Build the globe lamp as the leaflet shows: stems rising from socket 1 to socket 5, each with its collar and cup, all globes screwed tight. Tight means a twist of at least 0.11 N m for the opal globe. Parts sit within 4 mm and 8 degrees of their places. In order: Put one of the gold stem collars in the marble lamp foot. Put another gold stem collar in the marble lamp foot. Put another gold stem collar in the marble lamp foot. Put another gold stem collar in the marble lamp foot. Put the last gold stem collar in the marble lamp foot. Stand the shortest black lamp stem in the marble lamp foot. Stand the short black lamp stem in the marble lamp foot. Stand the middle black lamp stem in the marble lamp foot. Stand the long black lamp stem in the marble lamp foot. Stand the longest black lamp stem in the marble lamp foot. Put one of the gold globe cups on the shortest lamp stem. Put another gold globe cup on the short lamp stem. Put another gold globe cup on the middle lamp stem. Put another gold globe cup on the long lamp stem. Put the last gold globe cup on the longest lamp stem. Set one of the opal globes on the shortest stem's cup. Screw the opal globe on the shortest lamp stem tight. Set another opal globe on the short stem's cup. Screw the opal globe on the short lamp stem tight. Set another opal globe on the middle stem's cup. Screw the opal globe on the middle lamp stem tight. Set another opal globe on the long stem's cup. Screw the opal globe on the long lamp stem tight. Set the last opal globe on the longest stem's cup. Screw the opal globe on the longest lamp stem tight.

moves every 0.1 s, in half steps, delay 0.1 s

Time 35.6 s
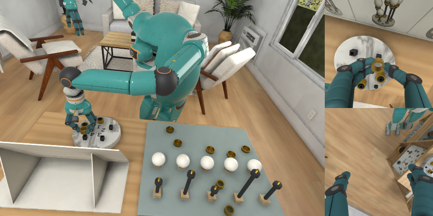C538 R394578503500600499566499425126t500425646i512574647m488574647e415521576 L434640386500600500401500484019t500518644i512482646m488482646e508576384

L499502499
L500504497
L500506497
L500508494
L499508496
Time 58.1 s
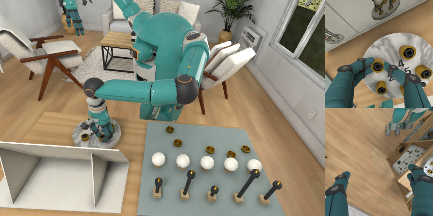C538 R394578503500600499566499425126t500425646i512574647m488574647e415521576 L451648385500600500412500548019t500517645i512482646m488481646e525579378

hold
Lt500488496i500510497m500510497
L500500500t500496499i500503499m500504499
L500498500t500501500i500499500m500499500
L501492499t500502500i500498500m500498500
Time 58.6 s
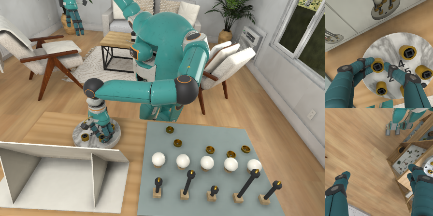C538 R394578504500600499566499425126t500425646i512574647m488574647e415521576 L451648385500600499412500548020t500518646i512482646m488481646e525579378

L504474499t500503500i500497500m500497500
L511456498t500504500i500496500m500496500
L540452493500498500500t500509499i500492500m500492500
L571458485t500508500m500494500
L597470477t500505500
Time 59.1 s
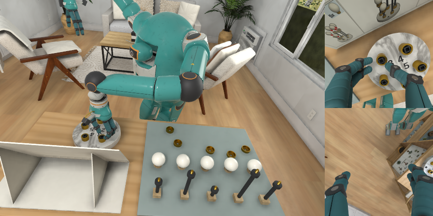C538 R394578504500600499566499425126t500425646i512574647m488574647e415521576 L456640384500600499412500548030t500524646i512477646m488476646e529575377

L613478474
L618486474501498499500
L620490472
L618492468
L617494461
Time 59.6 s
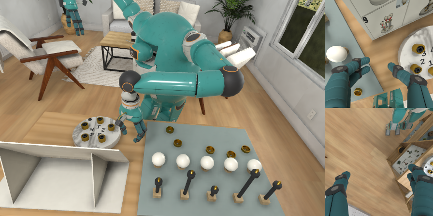C538 R394578504500600499566499425126t500425646i512574647m488574647e415521576 L486635377500600500411500546040t500529646i512472647m488472646e560566377

L612494455500498500500
L611494448
L608492442
L605492437501498499500
L601494429
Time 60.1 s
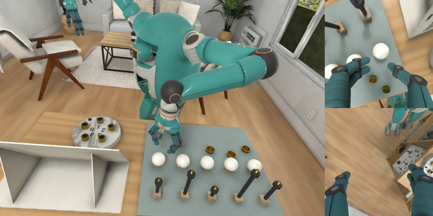C538 R394578504500600499566499425126t500425646i512574647m488574647e415521576 L517633365500600500411500546040t500529646i512472647m488472646e585554388

L596494426
L593496424500498500500
L591498422
L589504425
L578512434
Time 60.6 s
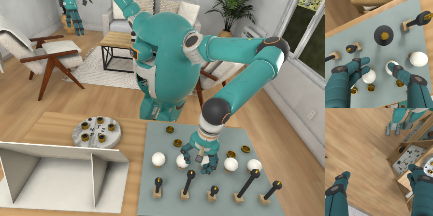C538 R394578504500600499566499425126t500425646i512574647m488574647e415521576 L542631346500600501410500544040t500529646i512472647m488472646e592548395

L557522452
L533526471
L515516486
L504506496
hold
